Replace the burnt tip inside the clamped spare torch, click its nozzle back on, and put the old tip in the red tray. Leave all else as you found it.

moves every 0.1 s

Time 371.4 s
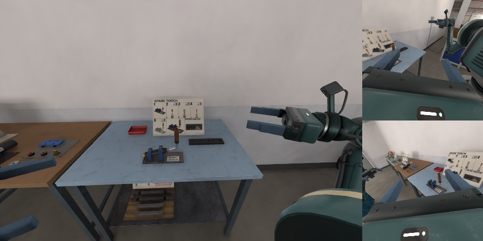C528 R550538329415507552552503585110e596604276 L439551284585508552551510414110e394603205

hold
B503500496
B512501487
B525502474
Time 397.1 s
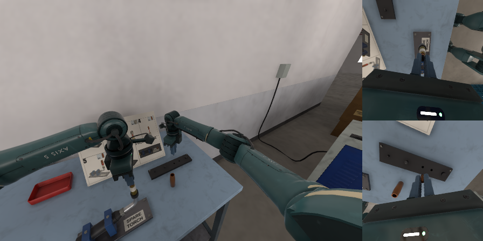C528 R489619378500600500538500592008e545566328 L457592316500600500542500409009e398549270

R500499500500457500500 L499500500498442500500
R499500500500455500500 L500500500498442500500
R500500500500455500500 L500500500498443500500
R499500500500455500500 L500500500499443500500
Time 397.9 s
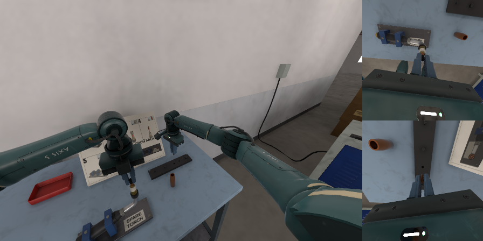C528 R489619378500600500421500562008e546563329 L457592316500600500586500551009e398550270

R500500501500456500500 L500501500499443500500
R500500500500455500500 L500501500499442500500
R500500500500454500500 L500501500499442500500
R500500500500455500500e500501500 L500500500498445500500
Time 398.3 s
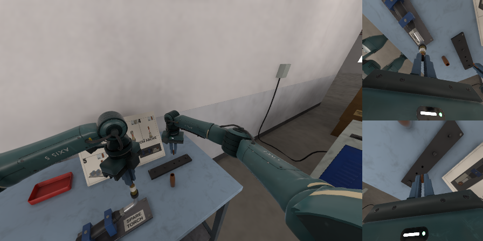C528 R489619378500600500400500501008e546561329 L457592316500600500520499598009e398551270

R500500500500456500500 L500499500499458500500
R500500500500458500500 L500497500499473500500
R500500500500473500500 L500496500500487500500
R500500500500490500500
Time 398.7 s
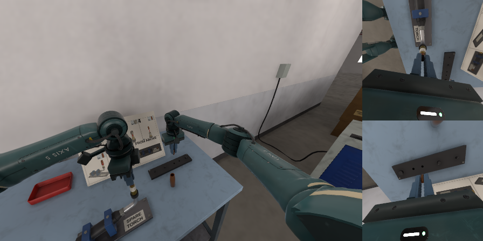C528 R489619378500600500413500451008e547561329 L457592316500600500477500597009e399551270

hold
hold
R500499499500500500500 L500499500500504500508
L500500500500511500500
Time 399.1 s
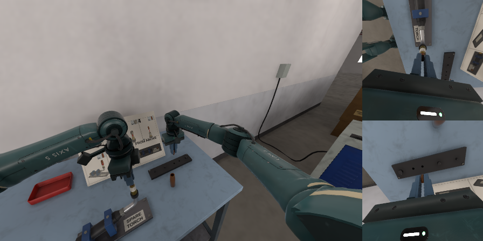C528 R489619378500600500415500448008e547561329 L457592316500600500478500597009e399551270

R500500500 L500501500501529500500
L500502500501547500500
L500501500501555500500
L500500500501557500500
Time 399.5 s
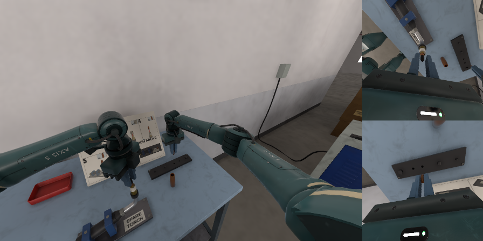C528 R489619378500600500415500448008e546561329 L457592316500600500525500597017e398551270

L500500499501558500500
L500501500501558500500
L500501500501558500500
L500500500501558500500
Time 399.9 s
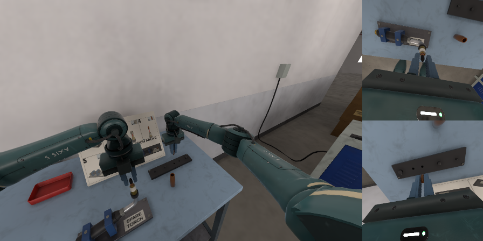C528 R489619378500600500415500448008e546561329 L457592316500600500593500537017e398550270

L500500500501557500500
L500500500501557500500
L500500500501558500500
L500500500501558499500
